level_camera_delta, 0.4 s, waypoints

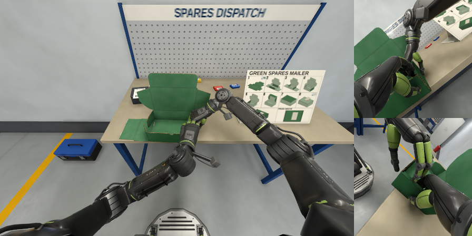R 104 499 415, -4 100 0, -99 -4 -14, 4, tips 15 41 124, 22 62 125, 4 60 125, -13 57 120, -27 59 109. L 82 460 348, 15 83 54, -20 56 -80, 49, tips 15 -16 125, 21 -82 126, 4 -78 125, -12 -78 122, -27 -80 109. Base. Head 0 45. Camera 532, 0 71 71, 100 0 0

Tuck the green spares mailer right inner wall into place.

R501503500499500500496t499511496i499490497m501495498r500497499l500499500 L498507501495499503483t500499499i499527495m500499501r500501500l500500500 B500500500 E500500
